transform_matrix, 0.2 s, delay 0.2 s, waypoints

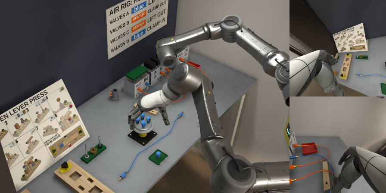R 463 -595 109, 5 -29 -96, -100 -7 -3, 26, tips 15 21 122, 17 80 123, 7 47 80, -10 44 71. L 674 -30 355, 0 0 -100, -100 0 0, 104, tips 9 10 133, 25 -112 135, 6 -113 135, -11 -113 131. Base. Camera 775 931 1276, -6 -76 -64, -100 6 3
right matrix: 0.056 -0.997 0.049 0.463 -0.954 -0.068 -0.292 -0.595 0.294 -0.031 -0.955 0.109; gripper: 0.026; thumb: 0.015 0.021 0.122; index: 0.017 0.080 0.123; middle: 0.007 0.047 0.080; ring: -0.010 0.044 0.071
left matrix: 0.000 -1.000 -0.001 0.674 -1.000 0.000 0.003 -0.030 -0.003 0.001 -1.000 0.355; gripper: 0.104; thumb: 0.009 0.010 0.133; index: 0.025 -0.112 0.135; middle: 0.006 -0.113 0.135; ring: -0.011 -0.113 0.131
base: 0.000 0.000 0.000

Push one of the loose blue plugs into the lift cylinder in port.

right matrix: -0.360 -0.928 -0.095 0.476 -0.888 0.372 -0.272 -0.495 0.287 -0.013 -0.958 0.111; gripper: 0.027; index: 0.017 0.080 0.124; ring: -0.010 0.044 0.070
left matrix: 0.000 -1.000 -0.001 0.674 -1.000 0.000 0.001 -0.031 -0.001 0.001 -1.000 0.354
